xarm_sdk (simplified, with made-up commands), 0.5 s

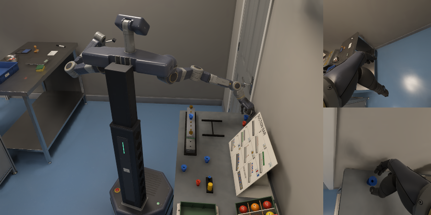R 425 -698 903, 0 0 -100, -25 -97 0, 45, tips 15 17 124, 24 76 125, 7 77 125, -10 41 66, -21 39 60. L 426 450 1184, 0 -1 -100, -82 -57 0, 96, tips 15 12 123, 21 -106 124, 4 -106 125, -13 -107 122, -28 -104 102. Base. Camera -1230 -694 2023, 77 31 -56, 36 -93 -2
right.set_servo_cartesian([424.7, -698.2, 903.3, 179.8, 0.0, -14.7])
right.set_gripper_position(394)
right.move_thumb(14.9, 16.9, 124.4)
right.move_index(23.9, 76.0, 125.4)
right.move_middle(6.6, 76.8, 125.2)
right.move_ring(-9.7, 40.8, 65.6)
right.move_little(-21.4, 39.5, 59.7)
left.set_servo_cartesian([425.8, 450.2, 1184.1, 179.8, -0.2, -55.2])
left.set_gripper_position(850)
left.move_thumb(15.1, 12.0, 123.1)
left.move_index(21.1, -105.7, 124.2)
left.move_middle(4.0, -106.2, 125.3)
left.move_ring(-12.5, -106.9, 121.5)
left.move_little(-28.1, -104.4, 102.2)
base.move(0.0, 0.0, 0.0)

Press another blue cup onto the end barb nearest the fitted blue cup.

right.set_servo_cartesian([426.3, -697.5, 881.8, 179.8, -0.1, -14.6])
right.set_gripper_position(397)
right.move_thumb(15.0, 16.6, 124.4)
right.move_middle(6.6, 76.9, 125.1)
right.move_ring(-9.7, 40.8, 64.8)
right.move_little(-21.2, 39.5, 59.8)
left.set_servo_cartesian([425.7, 449.8, 1184.3, 179.8, -0.3, -55.2])
